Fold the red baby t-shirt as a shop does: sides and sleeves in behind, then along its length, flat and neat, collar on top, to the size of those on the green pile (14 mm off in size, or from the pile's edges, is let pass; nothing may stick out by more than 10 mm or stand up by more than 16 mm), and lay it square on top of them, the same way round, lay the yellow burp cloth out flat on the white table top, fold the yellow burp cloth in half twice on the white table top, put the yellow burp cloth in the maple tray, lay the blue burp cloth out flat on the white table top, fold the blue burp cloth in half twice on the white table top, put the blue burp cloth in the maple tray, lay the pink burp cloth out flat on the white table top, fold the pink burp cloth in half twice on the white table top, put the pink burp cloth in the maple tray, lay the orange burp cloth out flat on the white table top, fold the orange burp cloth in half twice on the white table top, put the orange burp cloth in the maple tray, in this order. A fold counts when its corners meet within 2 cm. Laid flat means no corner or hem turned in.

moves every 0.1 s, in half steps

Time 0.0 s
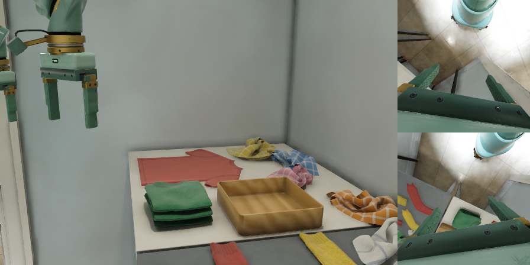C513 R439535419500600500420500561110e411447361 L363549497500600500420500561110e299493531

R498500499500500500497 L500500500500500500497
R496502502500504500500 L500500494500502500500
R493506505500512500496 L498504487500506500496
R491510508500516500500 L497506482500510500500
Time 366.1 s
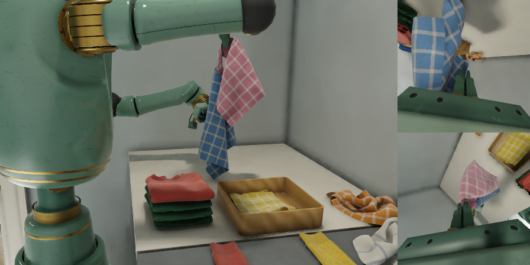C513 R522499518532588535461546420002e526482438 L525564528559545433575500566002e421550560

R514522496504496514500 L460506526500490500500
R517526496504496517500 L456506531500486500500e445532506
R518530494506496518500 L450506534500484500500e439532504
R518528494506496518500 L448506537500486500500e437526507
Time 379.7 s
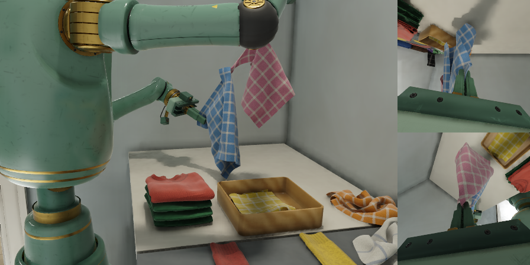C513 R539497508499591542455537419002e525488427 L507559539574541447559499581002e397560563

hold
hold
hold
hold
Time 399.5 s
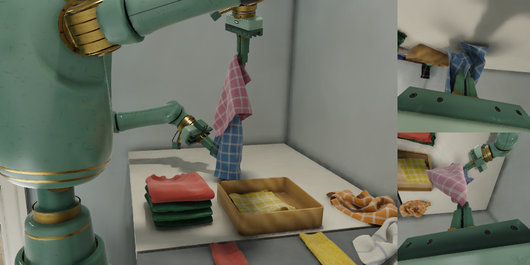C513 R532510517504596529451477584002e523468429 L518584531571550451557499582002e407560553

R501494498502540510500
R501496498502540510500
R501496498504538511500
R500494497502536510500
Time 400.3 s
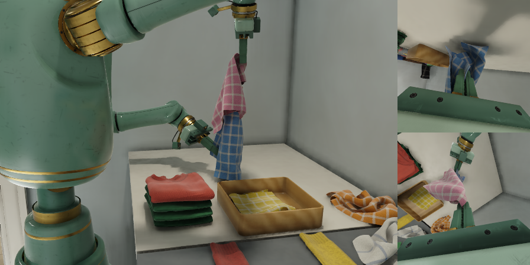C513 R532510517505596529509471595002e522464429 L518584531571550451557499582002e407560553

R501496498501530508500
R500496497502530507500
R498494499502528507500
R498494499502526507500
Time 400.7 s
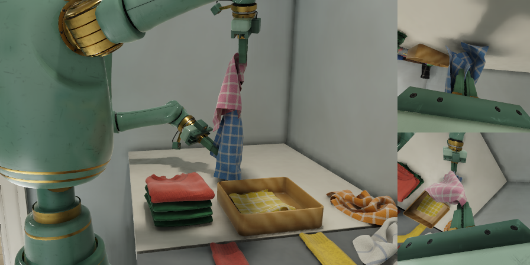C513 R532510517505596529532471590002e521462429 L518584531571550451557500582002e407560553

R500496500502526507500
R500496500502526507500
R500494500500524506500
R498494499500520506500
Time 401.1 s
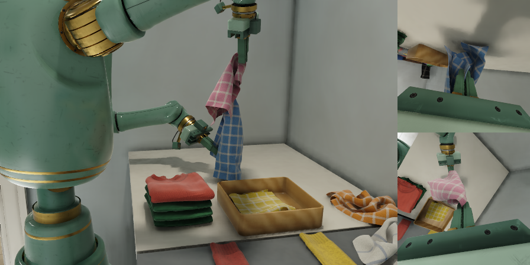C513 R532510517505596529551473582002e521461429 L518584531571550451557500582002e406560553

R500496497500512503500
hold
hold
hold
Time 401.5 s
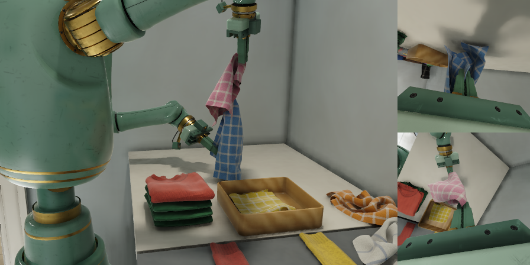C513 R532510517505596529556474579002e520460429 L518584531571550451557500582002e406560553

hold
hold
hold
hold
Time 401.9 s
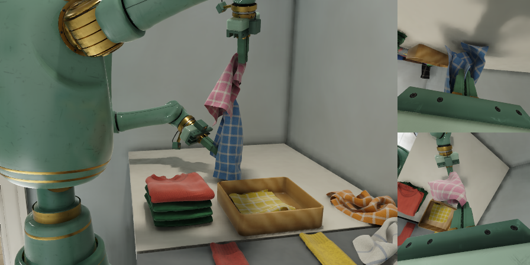C513 R532510517505596529556474579002e520460429 L518584531571550451557500582002e406560553

hold
hold
hold
hold
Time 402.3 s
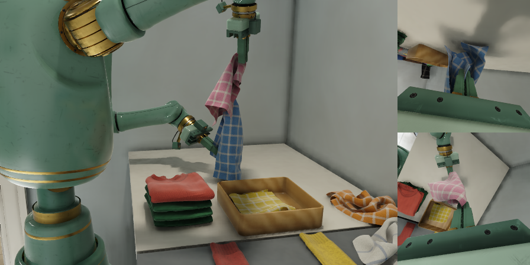C513 R532510517505596529556474579002e520460429 L518584531571550451557500582002e406560553

hold
hold
R500496500500492497500 L496504502500500500500
R498500499501486496500 L493502505498500499500
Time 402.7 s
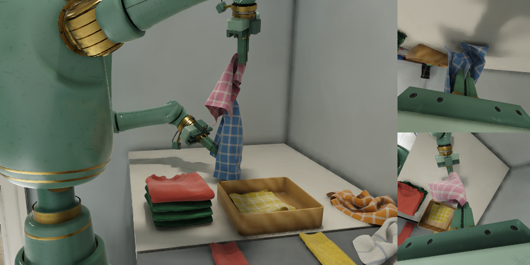C513 R532510517504596529554473580002e521461429 L518584531571550451557499582002e406560553

R497502500502482494500 L490500505498498499500
R497502500501480493500 L492500504498498499500
R497502500500480494500 L492498504498498499500
R497504500501480496500 L490498505500498497500
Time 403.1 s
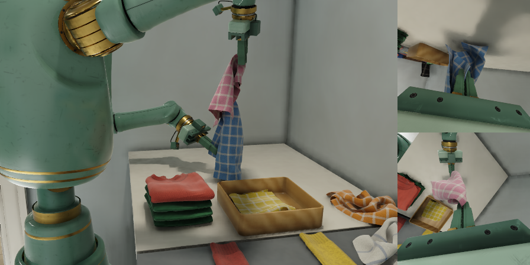C513 R532511517504595530541471587002e521463429 L516583532572548451556500583002e404561553

R497504500502478494500 L490496505498500496500
R496504499502476494500 L492494504497500497500
R496506499501474493500 L490494505497498497500
R497506500501474493500 L490494505498498496500
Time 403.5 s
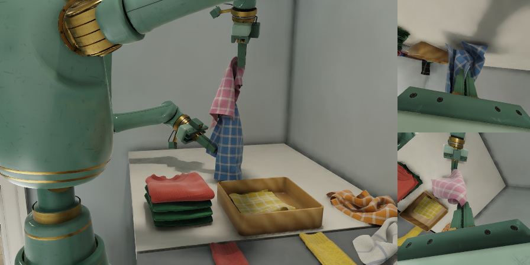C513 R531513517502595532526468591002e522465428 L515582533574546450556500583002e402562553

R497504500501474493500 L490494505498498496500
R497506500501472493500 L490494505498498496500
R496506502502472494500 L490492505497498495500
R496506502502472494500 L490492505
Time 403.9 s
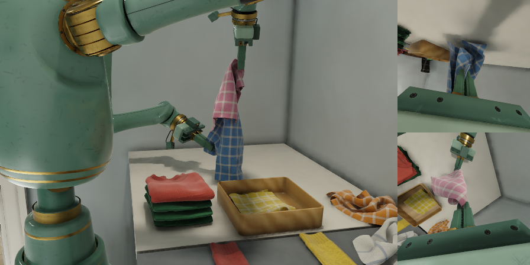C513 R531514518501594533504467594002e523468427 L513581534576543451555500584002e399562554

R496508502501470493500 L490492505498498496500
R496508502501468493500 L489492504497498495500
R496506502501468493500 L489494504497498495500
R497506500502468491500 L490494505497498495500
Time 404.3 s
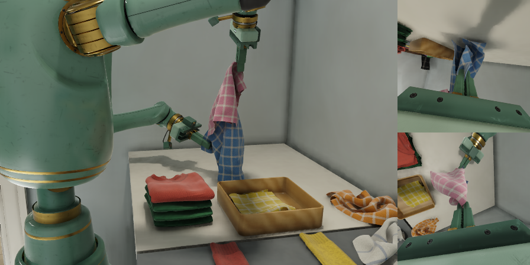C513 R530516518498594534480466592002e524471428 L510579535578539451553500585002e396563554

R497506503502468491500 L489492504497498495500
R497506503501466493500 L489492504495496496500
R495506503501466493500 L489492507497496497500
R496506502502466491500 L489492507498498496500
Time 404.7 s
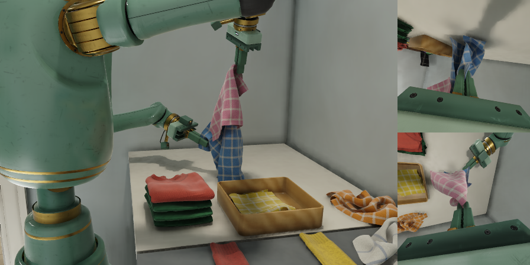C513 R529518519494594534453467582003e524474429 L508577536580535452551500586002e392564553

R497506503502466491500 L488492505497498495500
R497506503502466491500 L489490507497498495500
R497506503502464491500 L489492507497498495500
R497506503502464491500 L486494507497498495500
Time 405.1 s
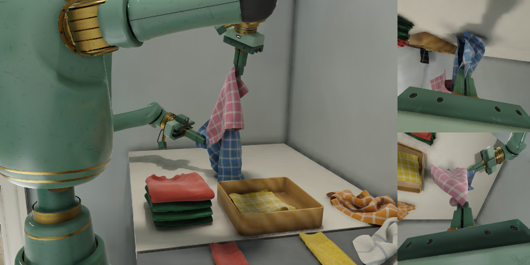C513 R529519519491594534430470565003e525477430 L506576538582531452550500587002e389565553

R497504503502466491500 L486494507497498495500
R497502503504464493500 L489492507497498495500
R496504502504464493500 L490492505497498495500
R496504502506466492500 L489492504497498495500
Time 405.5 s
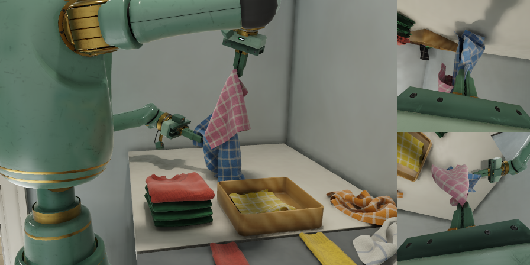C513 R529520520488594533413474543003e526479431 L503574539584527453549500587002e386565553

R496502505509466492500 L488492505497496495500
R496502505509466492500 L488492505498496493500
R496504505506466492500 L488494505
R497504503506466492500 L489494507498498496500
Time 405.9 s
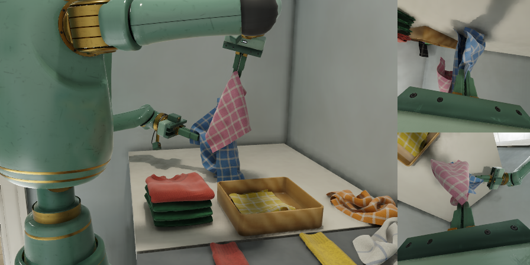C513 R528521521485592535405477520003e526483432 L501573540586523454547500588002e382566553

R497504503508464491500 L489494507497498495500
R497502503509466492500 L489492504497498495500e488500487
R496502505508468494500 L489492504497498495500e488500487
R497502503506468492500 L488494505497498495500
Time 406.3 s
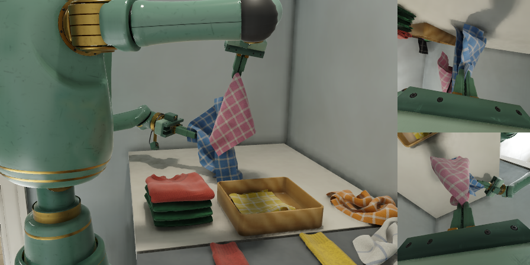C513 R528522522481591536402482493003e526485432 L498572542587519455546500589002e380566551

R497504503506468492500 L488496505497496495500
R496502505508468494500 L489492504498496493500
R497502503508468494500 L489492504
R499502502506468492500 L489494504498498496500
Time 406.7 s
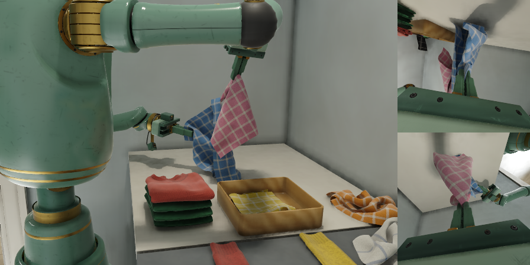C513 R527523523476590535407489465003e526488434 L496570543589514456544500590002e376566550

R497502503506470492500 L489496504497498495500
R496500505506472492500 L489496504497498495500
R497500503505472494500 L490496505498498496500
R499500504505472494500 L490494505498498496500
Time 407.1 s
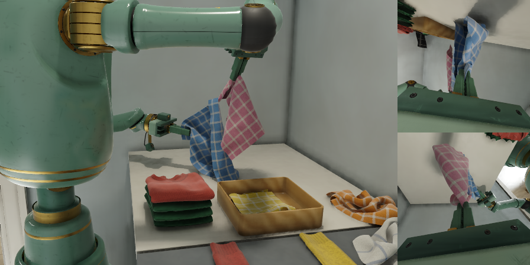C513 R527523524473590534417496444003e527490436 L493570544590510457543500590002e374566549

R499502504507474495500 L492494504498498496500
R497500503507474495500 L492496504498498496500
R499500502505474494500 L492496504498498496500
R499500504505476494500 L492494504498498496500
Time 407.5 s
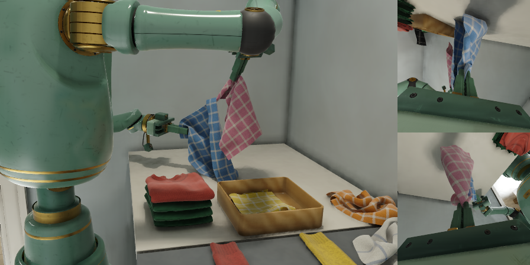C513 R527523524470590532430502429002e527491439 L492569545591507459542500591002e372566548

R499502504505478494500 L492494504
R497500503504480495500 L492496504498498496500
R497498500504480495500 L492498504
R499498502504482495500 L493498502
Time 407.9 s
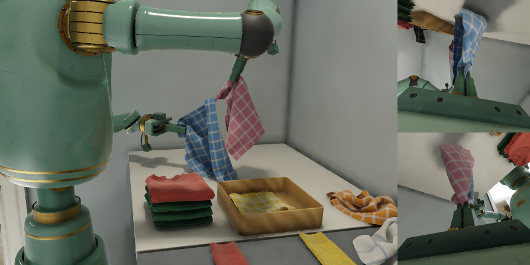C513 R526524525468590530443507418002e527492441 L490568546591504460541500591002e370566547

R497500503504484495500 L493496502498498499500
R497500503504486495500e500496506 L493496502498498496500
R499498502504490498500
hold
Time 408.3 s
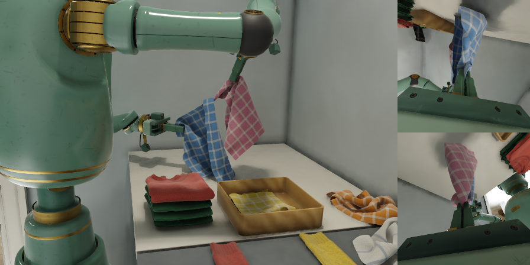C513 R526524526468590529451511413003e527492442 L489567546592502460540500592002e369566546

R500498500500500500500
hold
R498500499
hold
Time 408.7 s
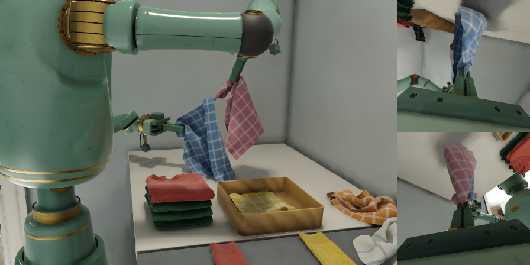C513 R526524526467590529452511413003e527492442 L489567546592502460540500592002e369566546

hold
R501496498
R505492497
R507492495
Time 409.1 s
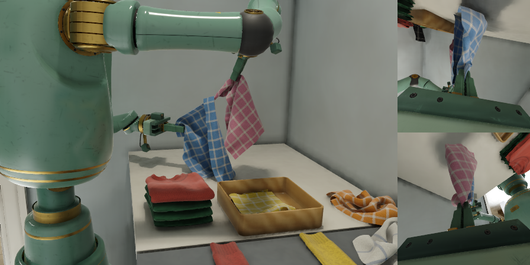C513 R527523525467590529452511413003e527492442 L489567546592502460540500592002e369566546

R508492494
R510492495
R508492496
R505492497
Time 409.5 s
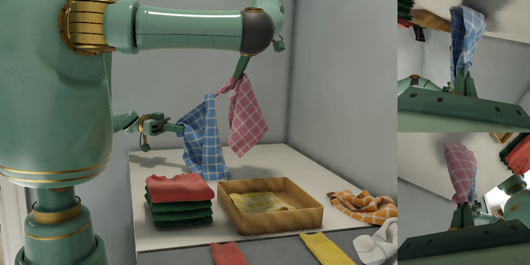C513 R529522525467590529452511413003e527491442 L489567546592502460540500592002e369566546

R505492497
R507492495
R507490495
R507490495
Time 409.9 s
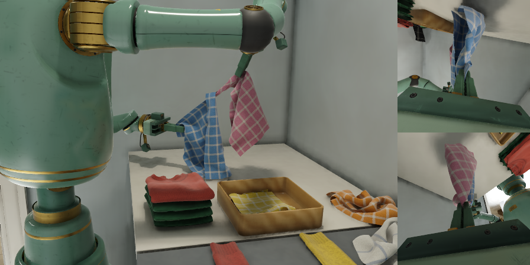C513 R530520524467590530452511413003e527490441 L489567546592502460540500592002e370566546

R508492494
R510492495
R510490495
R508490496
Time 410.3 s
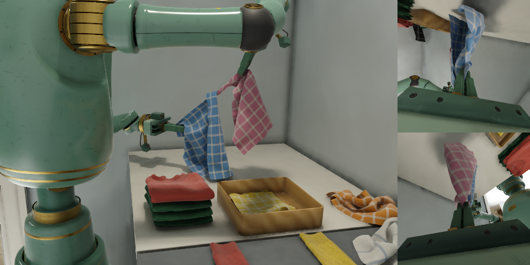C513 R532519523467590529452511413003e527489441 L489567546592502460540500592002e370566546

R510490495
R510490495
R497500500 L500500500
hold
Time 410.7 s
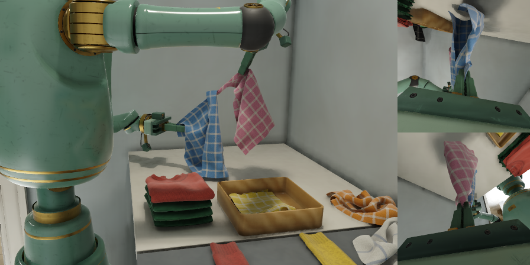C513 R532519523467590529452511413003e527489441 L490567546592502460540500592002e370566546

hold
hold
hold
hold
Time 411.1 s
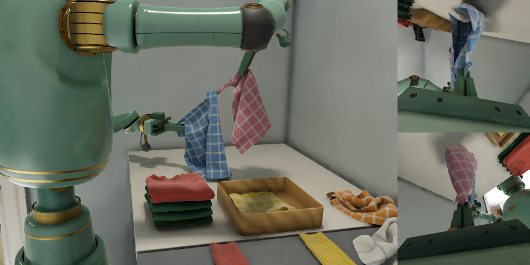C513 R532519523467590529452511413003e527489441 L490567546592502460540500592002e370566546

hold
R501496498
hold
hold
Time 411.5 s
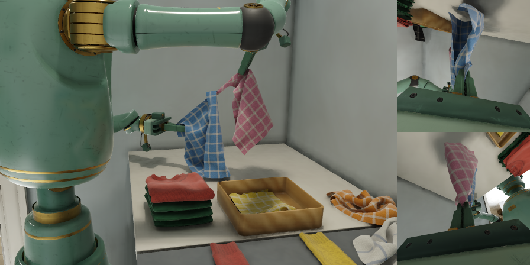C513 R532519523467590529452511413003e527489441 L490567546592502460540500592002e370566546

hold
hold
hold
hold
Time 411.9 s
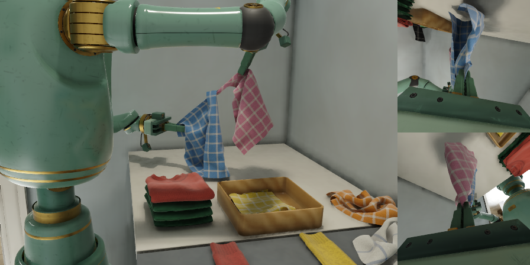C513 R532519523467590529452511413003e527489441 L490567546592502460540500592002e370566546

hold
hold
hold
hold
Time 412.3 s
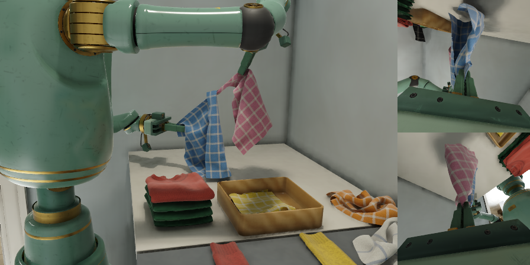C513 R532519523467590529452511413003e527489441 L490567546592502460540500592002e370566546

hold
hold
hold
hold
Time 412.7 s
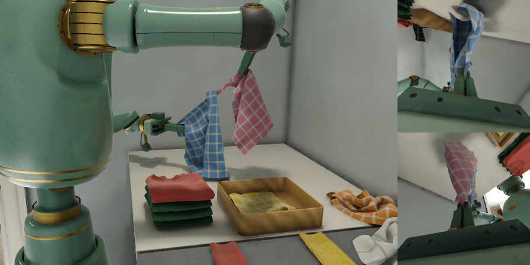C513 R532519523467590529452511413003e527489441 L490567546592502460540500592002e370566546

hold
hold
hold
hold
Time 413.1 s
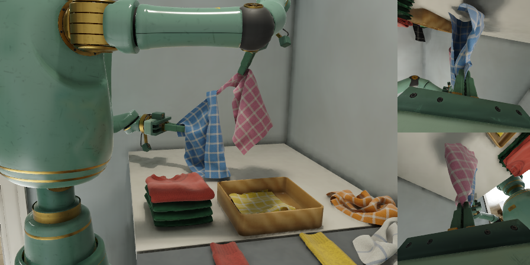C513 R532519523467590529452511413003e527489441 L490567546592502460540500592002e370566546

hold
hold
hold
hold
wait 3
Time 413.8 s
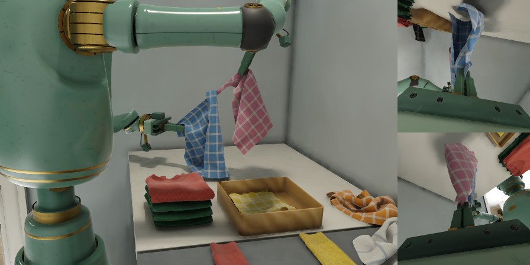C513 R532519523467590529452511413003e527489441 L490567546592502460540500592002e370566546

R517482489
R535468480
R546458476
R552450473 L493504502
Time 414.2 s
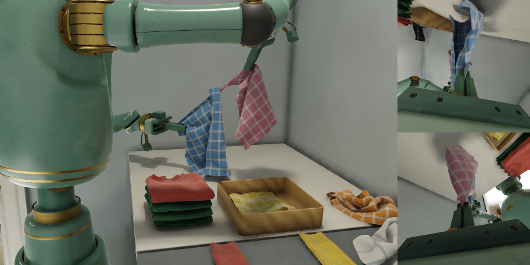C513 R537514520466589529452510413002e527486442 L491566545592502460540500592002e371566546

R554446470
R554446470
R541458477
R527470484
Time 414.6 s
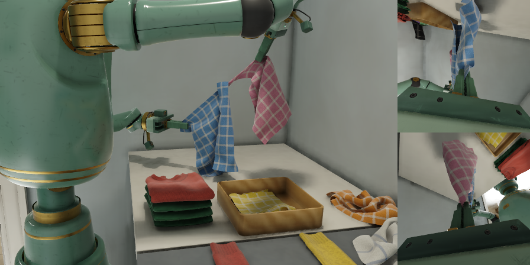C513 R544509517465589529453510412002e526482443 L492564544592500460540500592002e372566546

hold
R520472486
hold
hold
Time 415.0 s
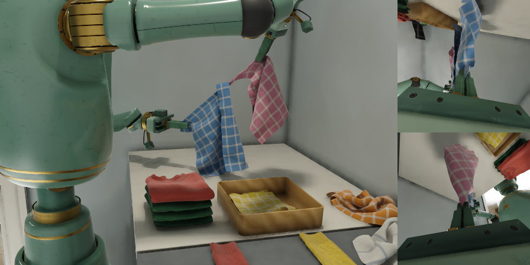C513 R544509517465589529453510412002e526482443 L492564544592500460540500592002e372566546

hold
hold
hold
hold
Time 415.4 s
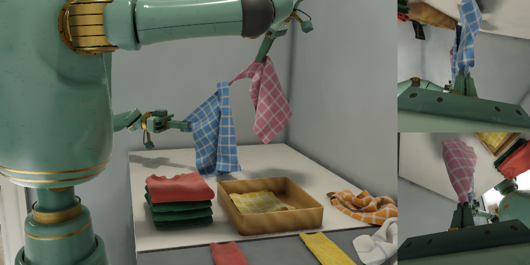C513 R544509517465589529453510412002e526482443 L492564544592500460540500592002e372566546

hold
hold
hold
hold
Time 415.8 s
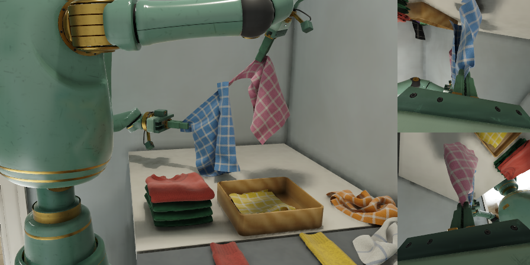C513 R544509517465589529453510412002e526482443 L492564544592500460540500592002e372566546

hold
hold
hold
hold
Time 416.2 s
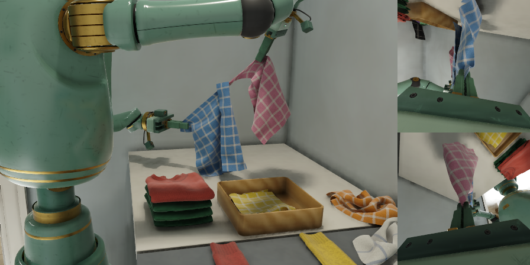C513 R544509517465589529453510412002e526482443 L492564544592500460540500592002e372566546

hold
hold
hold
hold
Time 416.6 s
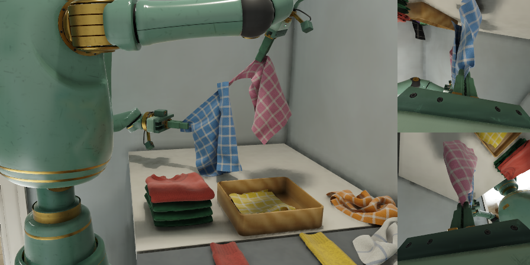C513 R544509517465589529453510412002e526482443 L492564544592500460540500592002e372566546

hold
hold
hold
hold
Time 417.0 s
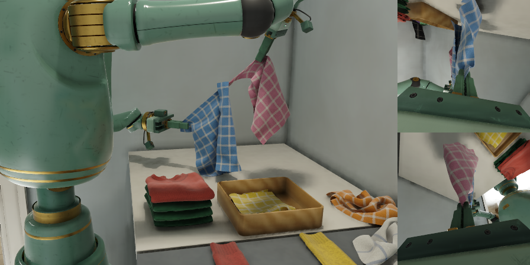C513 R544509517465589529453510412002e526482443 L492564544592500460540500592002e372566546

hold
hold
hold
hold
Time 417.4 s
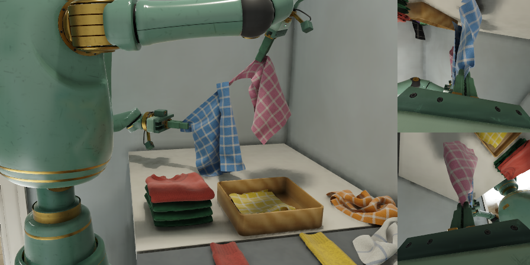C513 R544509517465589529453510412002e526482443 L492564544592500460540500592002e372566546

hold
hold
hold
hold
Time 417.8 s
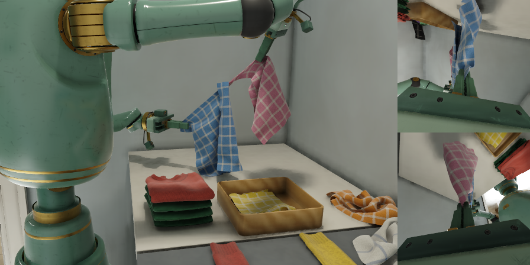C513 R544509517465589529453510412002e526482443 L492564544592500460540500592002e372566546

hold
hold
hold
hold
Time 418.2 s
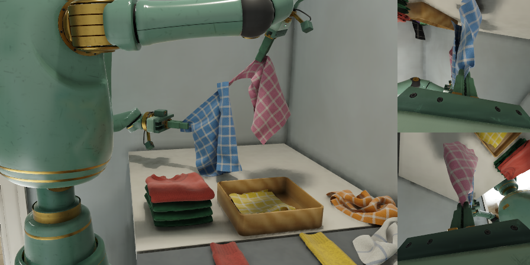C513 R544509517465589529453510412002e526482443 L492564544592500460540500592002e372566546

hold
hold
hold
hold
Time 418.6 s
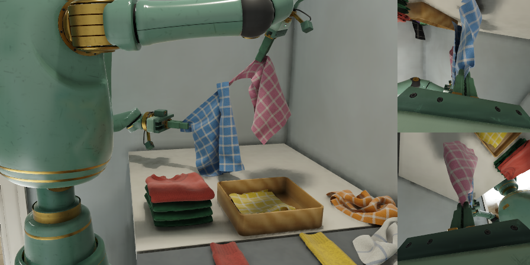C513 R544509517465589529453510412002e526482443 L492564544592500460540500592002e372566546

L443556530
L416582547
L428568539
R500498500500500500500 L507494495500500500500
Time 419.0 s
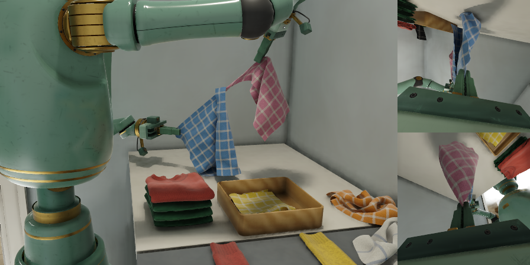C513 R543510517464589529453509412002e526483443 L485570548591498459541500591002e367566545

hold
hold
hold
hold
